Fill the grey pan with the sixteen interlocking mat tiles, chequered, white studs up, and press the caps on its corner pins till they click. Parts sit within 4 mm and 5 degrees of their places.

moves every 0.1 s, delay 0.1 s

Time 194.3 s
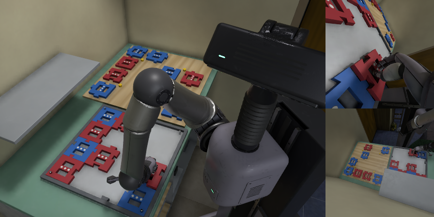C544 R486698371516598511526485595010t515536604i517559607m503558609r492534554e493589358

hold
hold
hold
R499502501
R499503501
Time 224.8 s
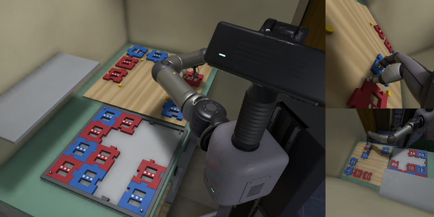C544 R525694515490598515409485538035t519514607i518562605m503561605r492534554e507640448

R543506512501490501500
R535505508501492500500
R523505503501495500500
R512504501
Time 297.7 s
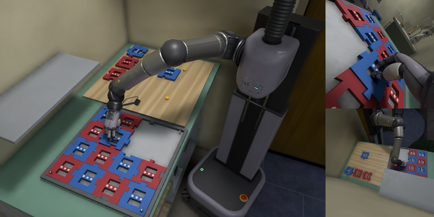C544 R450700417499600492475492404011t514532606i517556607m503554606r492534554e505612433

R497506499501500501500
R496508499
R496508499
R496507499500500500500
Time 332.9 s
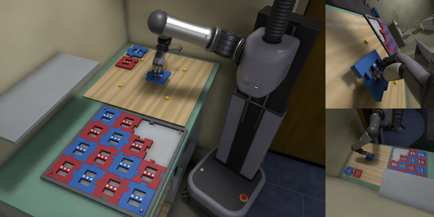C544 R492690510490599491469488406010t514534604i518558606m503557607r492534554e492606478

R473501444
R476500442
R479500440500499499500
R482500439
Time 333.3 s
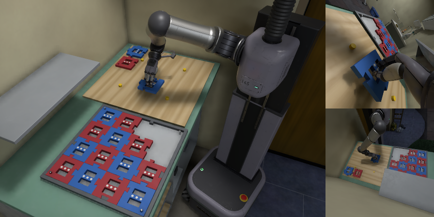C544 R485690494490599490468488406010t514534604i518558606m503557607r492534554e494602468

R486500438
R489500438
R492499438
R495499439
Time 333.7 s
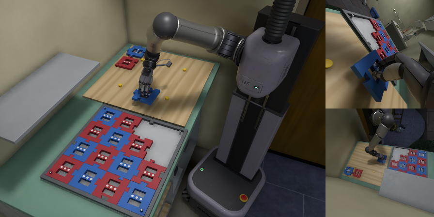C544 R480689471491599491469488406010t514534604i518558606m503557607r492534554e501596450

R497500438
R499502437
R501502437
R504502438500499499500
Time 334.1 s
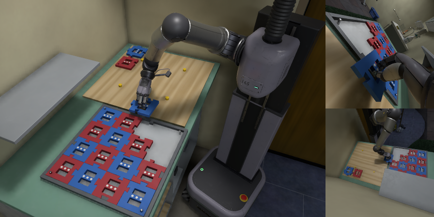C544 R479689453491599491469488406010t514535604i518558606m503557607r492534554e507593441

R506501439
R508501439
R512502440
R517504441499500499500
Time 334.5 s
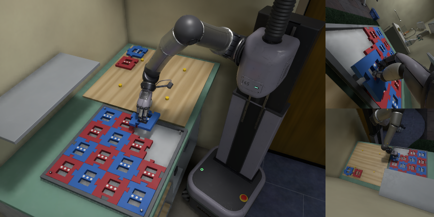C544 R482689431492599491470489405010t514535604i518558606m503557607r492534554e519590430

R521506442e538485485
R524507444e532483493
R525509448e523482500
R524509453e517485502
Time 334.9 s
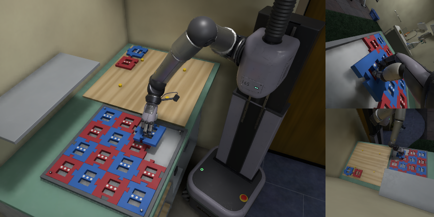C544 R489691412492599490469489405010t514535604i518558607m503557607r492534554e527587427

R521510461e514491499
R516511470e512495497
R510511482e507497498
R504510491e503499499
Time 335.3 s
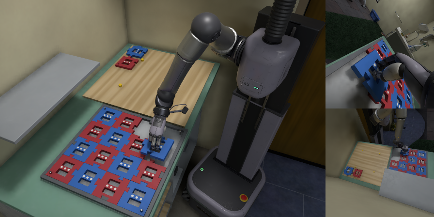C544 R496694400492599490469489405010t514535604i518558607m503557607r492534554e528586427

R500509497e503499500
R498507499e505499498
R498505500
hold
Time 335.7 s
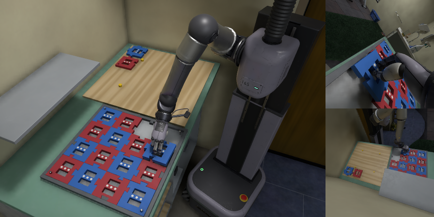C544 R497696399493599490469488405010t514535604i518558607m503557607r492534554e526587427

hold
hold
R499501500500498501500
R499501500499497502500
R500502501499496503500
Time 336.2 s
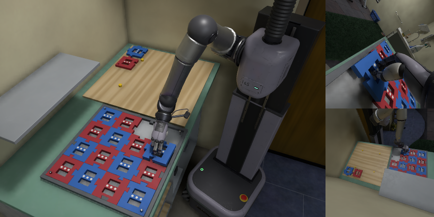C544 R497696399492599490470488405010t514535604i518558607m503557607r492534554e525588427

R499503501499496503500
R499503500
R498503500
hold
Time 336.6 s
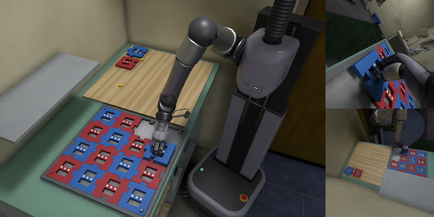C544 R497697399489599489475487404010t514535604i518558607m503557607r492534554e526588426

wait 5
R498501499
hold
hold
R498502499
hold
R497503499
R497503498
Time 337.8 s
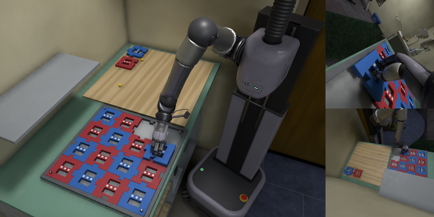C544 R497697399489599489475486404010t514535604i518558606m503557607r492534554e526589426

R498504498
R498504498
hold
hold
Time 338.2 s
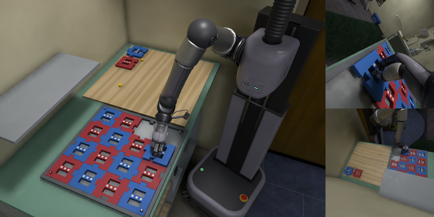C544 R496698398489599489475486404010t514535604i518558606m503557607r492534554e525590426

hold
R499502500
hold
R499501501
R499501501500500500500
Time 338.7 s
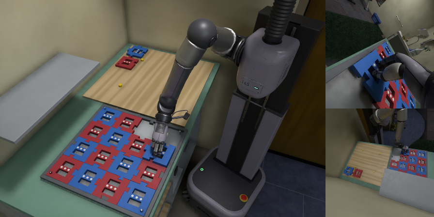C544 R496698399489599489475486404010t514535604i518558607m503557607r492534554e525590426

R499501501
R499501501
hold
hold
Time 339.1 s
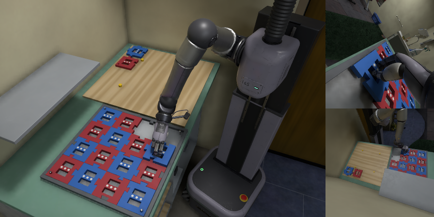C544 R497698399489599489475486404010t514535604i518558607m503557607r492534554e525590426

hold
hold
R498502499
hold
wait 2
